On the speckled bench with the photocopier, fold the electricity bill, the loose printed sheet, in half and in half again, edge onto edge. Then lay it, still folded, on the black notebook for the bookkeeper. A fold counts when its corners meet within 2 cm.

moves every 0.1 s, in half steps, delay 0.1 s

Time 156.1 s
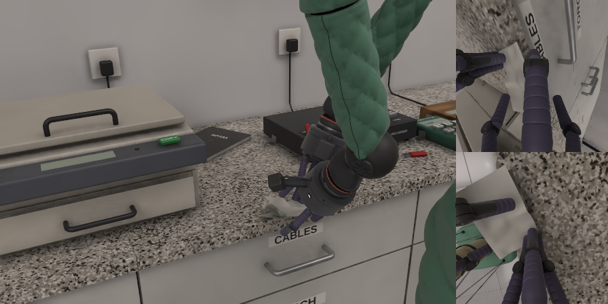C522 R530611454457590489436479574002e603484447 L525612438463573557541568439065e527485382

L505488494502500501476
L505490494
L504490496502500501490
L501490498500500500490
L502492501500500500490
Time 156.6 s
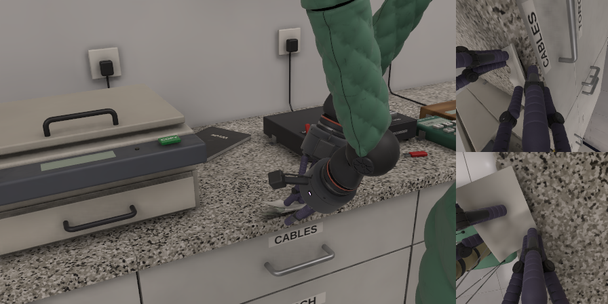C522 R530611454457590489436478574002e603484447 L525611437462573557541568439032e527484381

L502492501500500500490
L503496499500500500490
L503496499500500500490
L501498498500500500490
L501496498500500500490
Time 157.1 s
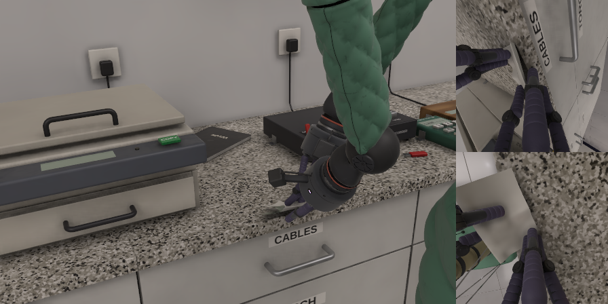C522 R530611454457590489436479574002e603484447 L525610438462573557541568439025e527483381

L501496498500500500490
L503496499
hold
hold
hold
L503496499503500504493
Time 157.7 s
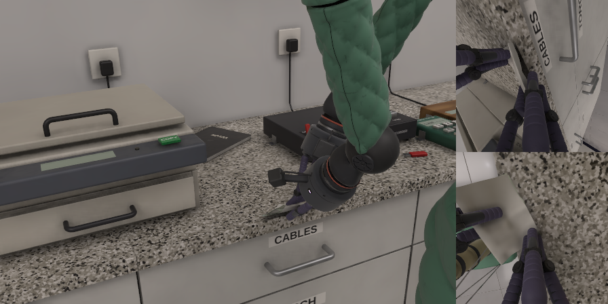C522 R530611454457590489436479574002e603484447 L525610438462573557541568439015e527483381

L503494499506500505500
R505498498 L503492499506500505500
R509492500500500500510 L501490498507500504500
R519476507500500500506 L501486498
R529454517502500501517 L501484498
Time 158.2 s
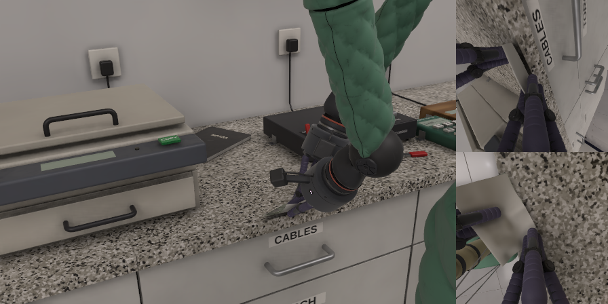C522 R531611454458590489436479574003e604483447 L525609438461570560539571442007e528484381

R543424526 L499476502
R553404533500500500520 L500470504
R566396538 L497456510
R576400541500500500534 L494446517
R594414541 L485446535
